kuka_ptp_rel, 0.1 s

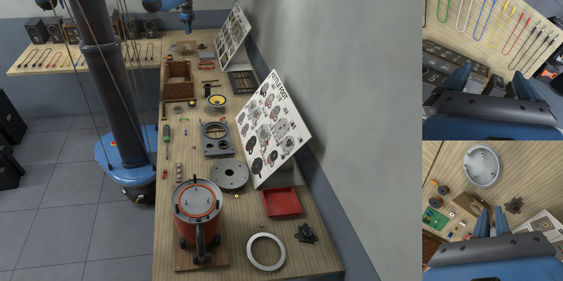R joints 43 5 85 0 -90 90, 360 -477 128, -1 0 -100, 73 -68 -1, 17. L joints 12 18 97 0 -114 -3, 521 309 288, 0 0 -100, -16 99 0, 94. Torso joints 845. Base. Camera -1353 -206 841, 69 -17 -70, -24 -97 0

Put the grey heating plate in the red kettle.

R: PTP_REL {A1 -2.24, A2 1.58, A3 -3.97, A4 0.09, A5 2.26, A6 1.51}
L: PTP_REL {A1 0.00, A2 0.05, A3 -0.11, A4 0.00, A5 0.04, A6 0.00}
